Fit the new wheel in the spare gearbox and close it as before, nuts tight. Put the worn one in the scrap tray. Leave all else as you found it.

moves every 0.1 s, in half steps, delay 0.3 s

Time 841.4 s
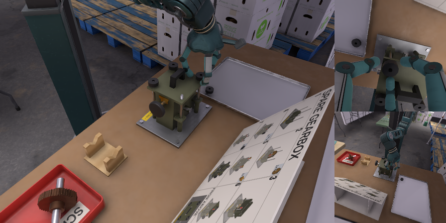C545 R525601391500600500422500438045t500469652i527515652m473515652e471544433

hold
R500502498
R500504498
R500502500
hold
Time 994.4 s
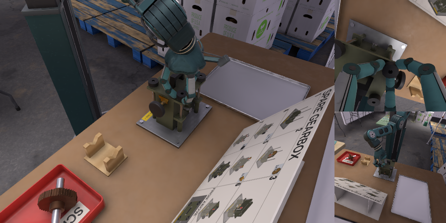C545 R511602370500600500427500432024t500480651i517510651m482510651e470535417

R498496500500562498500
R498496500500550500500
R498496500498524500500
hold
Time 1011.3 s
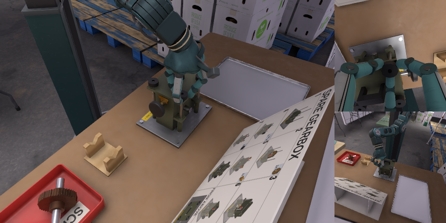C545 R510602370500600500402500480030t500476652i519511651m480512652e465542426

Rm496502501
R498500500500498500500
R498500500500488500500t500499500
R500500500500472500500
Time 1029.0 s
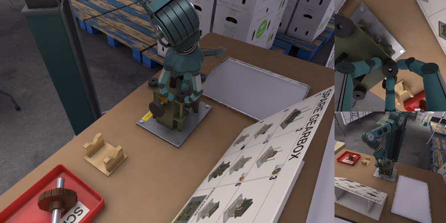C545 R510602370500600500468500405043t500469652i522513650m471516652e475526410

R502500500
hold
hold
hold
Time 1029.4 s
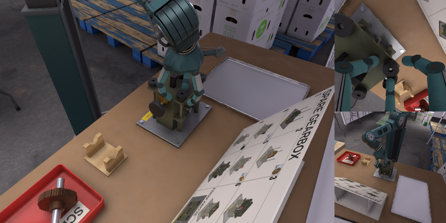C545 R510602370500600500468500405052t500466652i530517652m470517652e475526410

hold
Rt500503500i497498500m502499500
R500500498t500509500i493496500m507496500
Rt500512500i489494500m510494500
Rt500512500i489494500m510494500
Rt500505500i495497500m506497500
Rt500500499i495497500m500500499
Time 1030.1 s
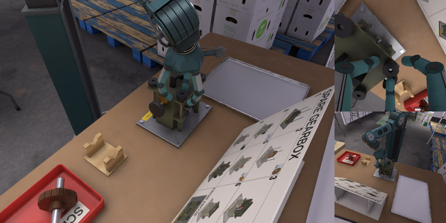C545 R510602370500600500468500405043t500472653i526515653m474515653e475526410

Rt500512494i487493493m515491492
Rt500523488i474485483m528484483
R500500502500502500500t500524488i473484481m527484483
R500500500500516500500t500521490i475486484m522487487
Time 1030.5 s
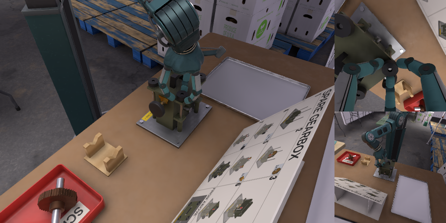C545 R510601370500600500468500405031t500477653i519511653m478513653e475526410

R500500500500528500500
R500500500500520500500
hold
Rt500522489i474484482m523487485
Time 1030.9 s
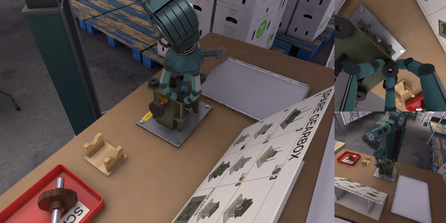C545 R510602370500600500461500408024t500479652i518510652m483510651e474528411

Rt500524487i471483479m527485482
R500500500500504500500t500528484i467480474m531482478
R500500500500516500500i467480474
R500500500500528500500i467480474
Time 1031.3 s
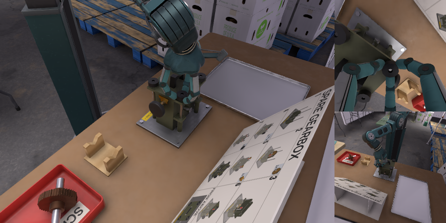C545 R510602370500600500456500410024t500479652i518510652m483510650e474529412

R500500500500520500500t500526486i469481477m528484481
Rt500520491i476485484m521488488
Rt500521489i474484482m523487486
Rt500524488i471482479m526485483
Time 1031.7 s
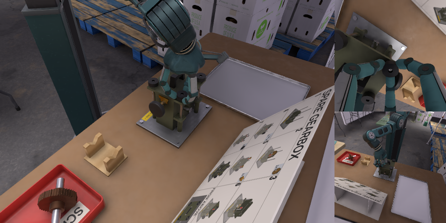C545 R510602370500600500444500417023t500480652i518510652m483510650e472531414

R500500500500504500500t500528484i467480474m531483478
R500500500500516500500i467480474
R502500500500526500500i467480474
R502500500500520500500i467479474
Rt500525486i470481477m528485481
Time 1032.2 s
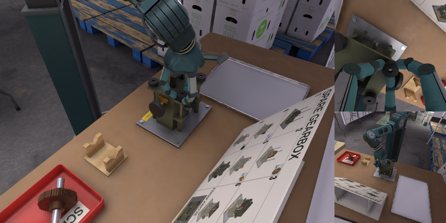C545 R510602370500600500439500420023t500480652i518510652m483510651e471532415

R500500498500502500500t500527485i467479474m531483478
Rt500527484i467479473m531483477
R500500500500504500500i467479473m531483477
R500500500500516500500i467479474m531483478
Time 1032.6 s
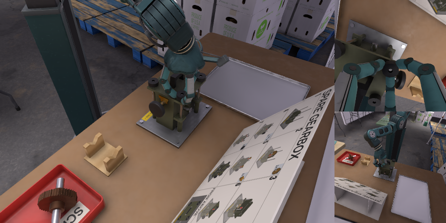C545 R510602370500600500433500426023t500480652i518510652m483510651e470534416

R500500498500526500500i467479474m531483478
R500500498500520500500t501525486i469480475m529484479
Ri469480475m529485479
Ri469480475m529485479
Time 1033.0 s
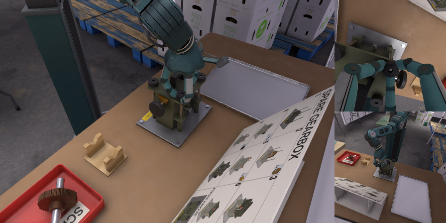C545 R510602370500600500425500434019t500482651i516509651m485509650e469535417

Ri469480475m529485479
R500498498500504500500t501524486i469480475m529485479
R500498498500516500500t501524486i469480475m529485479
R500500498498526500500t501524486i469480475m529485479
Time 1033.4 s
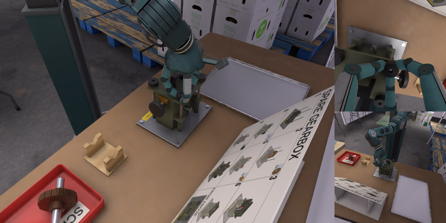C545 R510602370500600500423500436019t500482651i516509651m485509650e469536418

R500500498498520500500t501524486i469480475m529485479
Rt501524486i469480475m529485479
Rt501524486i469480475m529485479
Ri469480475m529485479
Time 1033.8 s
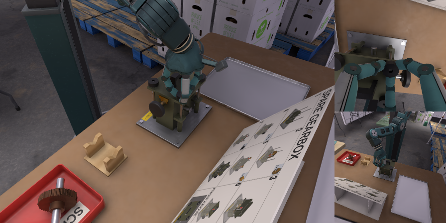C545 R510602370500600500415500447019t500482651i516509651m485509650e468538420

R500498498500504500500i469479475m529485479
R500498498500516500500i469479475m529485479
R502500498500528500500t501524487i469479475m529485479
R500500498500520500500t501524487i469479475m529485479
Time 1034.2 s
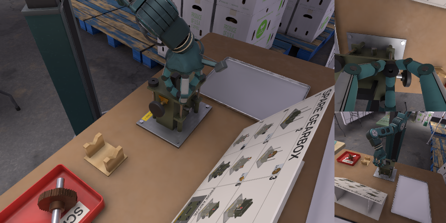C545 R510602370500600500414500448019t500482651i516509651m485509650e467538421

Rt501524487i469479475m530485479
R500500498500502500500t501524486i469479474m529485479
Rt501524486i469479474m529486479
R500500498500504500500t501524486i469479474m529486479
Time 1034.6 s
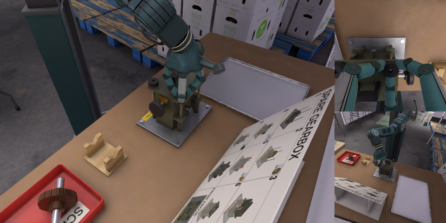C545 R511602370500600500409500459019t500482651i516509651m485509650e467540423

R500500498500516500500t501524486i468479474m529486479
R500498498500528500500t501524486i468479474m529486479
R500498498500520500500t501524486i469479474m529486479
R500500498500508500500t501524486i469479474m529486479
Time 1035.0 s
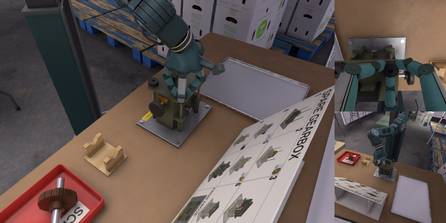C545 R511602370500600500407500464019t500482651i516509651m485509650e466540423

Rt501524486i469479474m529486479
Rt501524486i468479474m529486479
Rt501519490i475483482m523489485
Rt500506497i491494495m508496496
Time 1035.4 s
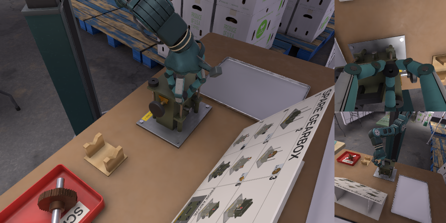C545 R511602370500600500404500473021t500481651i517510651m484509650e465541425

Rt500499500i500500501m500500501
Rt500499500i501500500m499500500
Rt500499500i501501500m499501500
Rt500499499i501501499m499501499
Rt500494500i505503500m495503500
R500500500t500489501i508505501m490506501
Rt500490501m490506502
Rt500494501i505503501m494503502
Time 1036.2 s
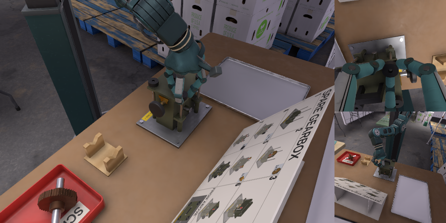C545 R511602370500600500404500473026t500479651i519511651m482511650e465541425

R502500502500498500500m498501501
R502500502500486500500
R500502502500472500500
R500502500500456500500
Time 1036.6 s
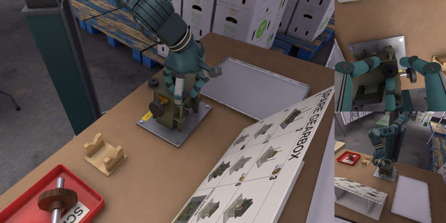C545 R511602370500600500404500473046t500468652i526515653m472516652e466541425

R500502498500442500500
R500502498500438500500
R500502500500442500500
R500500500500444500500
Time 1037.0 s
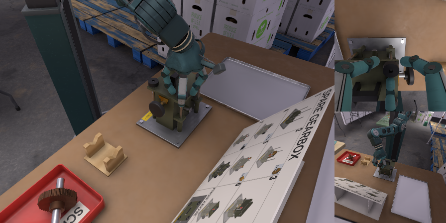C545 R511602370500600500414500449046t500468652i527515653m473516652e468537420

R498500500500446500500
R500500500500450500500
R500500500500454502500
R500500500500472502500
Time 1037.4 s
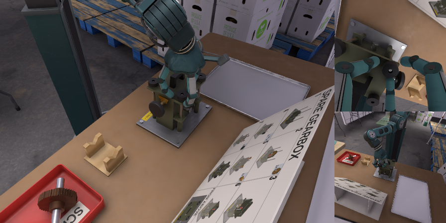C545 R511602370500600500444500417046t500468652i527515653m473516652e473530413

hold
hold
Rt500503500i497498500m502499500
Rt500508500i492495500m507496500
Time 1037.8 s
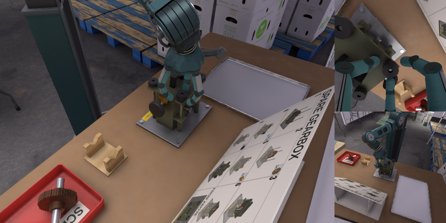C545 R511602370500600500468500405047t500468652i527515653m472516652e476526410

Rt500512500i489494500m510494500
Rt500511500i495497500m510494500
Rt500505500i495497500m498501500
Rt500505498i492495496m506496497
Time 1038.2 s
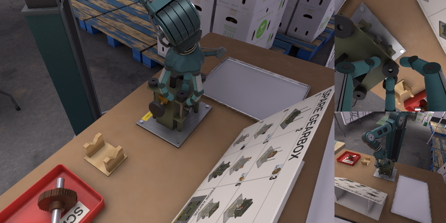C545 R511602370500600500468500405037t500473652i522513653m476514653e476526410

Rt500514493i480488489m518489490
Rt500512495i483490491m518490492
R500500500500502500500t500514493i479488488m520489490
R500500502500512498500t500515493i478487487m521488489
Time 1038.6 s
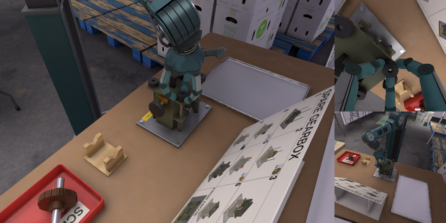C545 R511602370500600500468500405024t500481652i517510653m481511652e476526410

R502500502500526498500i479488488m520488489
R502500502500532500500i479488487
R502500500500530500500t500513494i480488489m517490491
R502498500500518500500t500513493i480488488m518490490
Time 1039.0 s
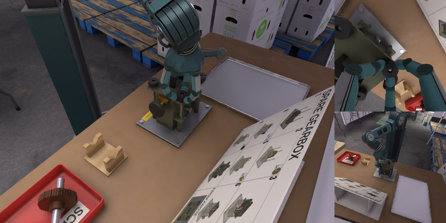C545 R511602370500600500462500408019t500483651i515509652m484509651e474528411

Rt500514493i479487487m519489489
hold
Ri480487488m518490490
R502500500500504500500t500512494i481488488m517490490
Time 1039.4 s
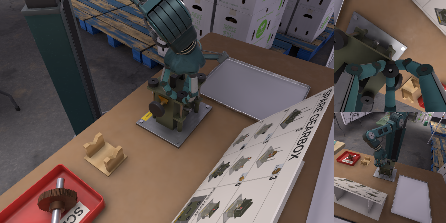C545 R511602370500600500447500415019t500483651i516509652m484509651e473530413

R502498500500518500500
R500498498500528500500i480489489
R502500496500520500500m515491492
hold
hold
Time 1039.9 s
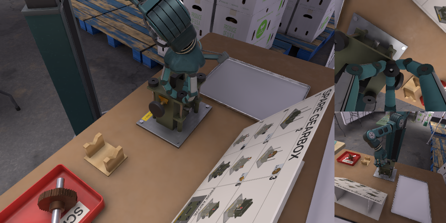C545 R511602370500600500440500420017t500484651i516509652m486508650e471532415

R500500496498518500500t500510495i481489489m515492492
R500500496498530500500
R500500496500522498500i482489490m513492492
Rm513492493
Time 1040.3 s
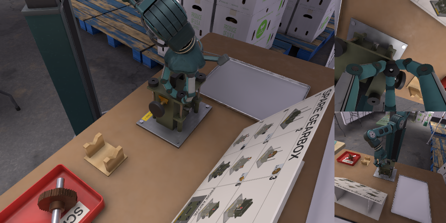C545 R511602370500600500434500425017t500484651i516509652m486508651e470534416

Rt500509496
hold
R500500496498504502500
R500500496498518502500i483490491m512493494
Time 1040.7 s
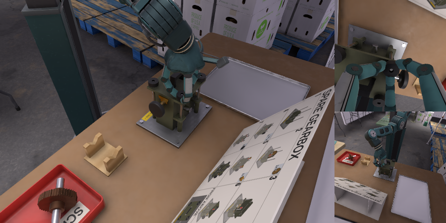C545 R511602370501600500426501433018t500484651i516509652m486508651e469535417

R500500496500528500500
R500500496500522500500t500508496i484490491m511493494
Ri484491492
Ri485491492m511494494
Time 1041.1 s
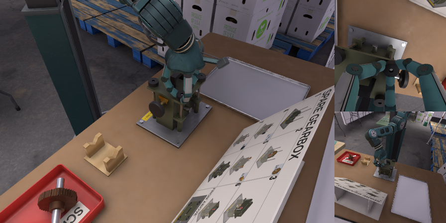C545 R511602370500600500421500439018t500484651i516509652m486508651e468537419

hold
R500500496500504500500
R500500496500518500500
R500500496498528500500
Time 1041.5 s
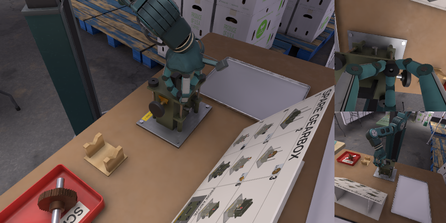C545 R511602370500600500417500444018t500484651i516509653m486508651e468537420

R500500496498522500500
hold
Rt500511495i485491491m515491492
hold
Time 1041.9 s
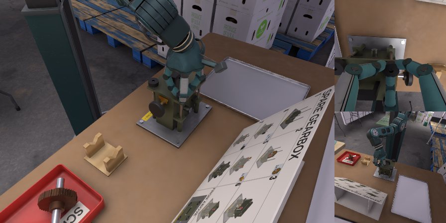C545 R511602370500600500410500456019t500483651i515509652m484509651e467539422

Rt500508496i489493494m512492494
Rt500503499i496498498m504497498
Rt500499500i501500500m499500500
Rt500499500i501501500m499501500
R498502500t500498500i502501500m498501500
Rt500498500i502501500m498501500
Rt500495500i506504500m495503500
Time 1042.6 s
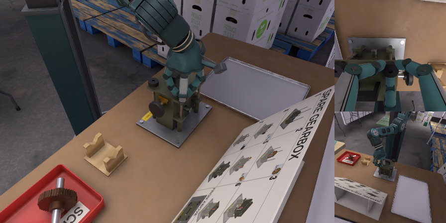C545 R511601370500600500410500457021t500481652i516509652m483510652e467539422

Rt500488500i511506500m490506501
Rt500488501i511506500m490506501
Rt500491500
Rt500496500m495503500
